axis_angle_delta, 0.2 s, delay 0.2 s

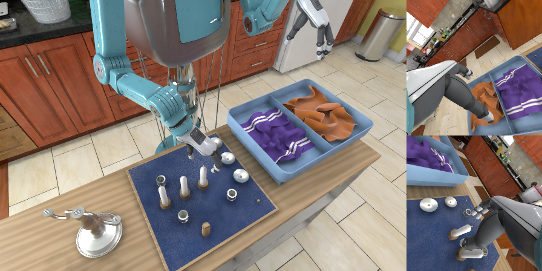R 428 -282 145, 0 0 -100, 96 27 0, 67, tips 15 6 124, 23 87 126, 7 88 125. L 448 126 372, 0 0 -100, -100 0 0, 96, tips 15 12 123, 21 -106 124, 4 -106 125. Base. Camera 702 -559 713, -46 46 -75, 69 72 2

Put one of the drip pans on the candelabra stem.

right position: -0.1 10.4 -3.6; rotation: 0.02 0.00 1.00 19.4; gripper: 6.7; thumb: 0.0 0.0 0.0; index: 0.0 0.0 0.0; middle: 0.0 0.0 0.0
left position: 0.0 0.0 0.0
base: 0.0 0.0 0.0
